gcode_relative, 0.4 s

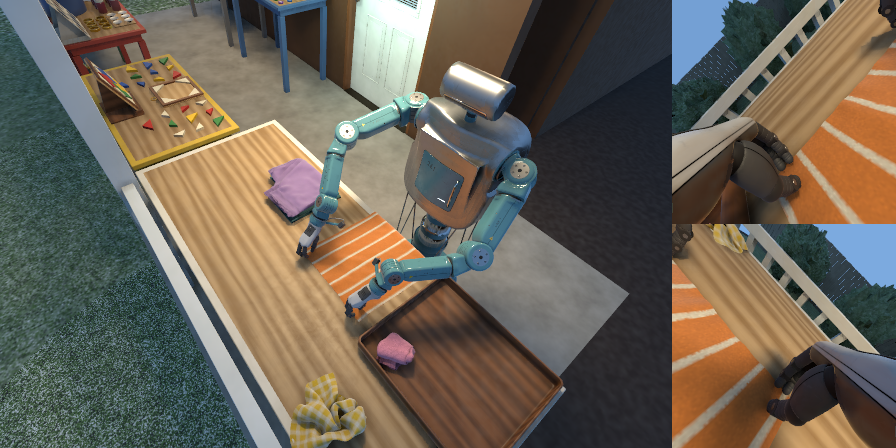R 651 -144 816, 1 0 -100, 99 15 1, 18, tips 15 30 124, 21 63 126, 4 63 125. L 655 159 815, 2 0 -100, -99 15 -2, 18, tips 15 -30 124, 21 -63 125, 4 -63 125. Base. Camera 1086 535 1970, -41 -49 -77, -80 60 4

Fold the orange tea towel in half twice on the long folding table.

T1 G91 G1 X3.4 Y-0.9 Z-0.1 A0.0 B0.0 C0.0 S16.8
T1 M100 (thumb) -0.4 1.0 -0.7
T2 G91 G1 X4.2 Y-0.5 Z0.0 A0.0 B0.0 C0.0 S17.7
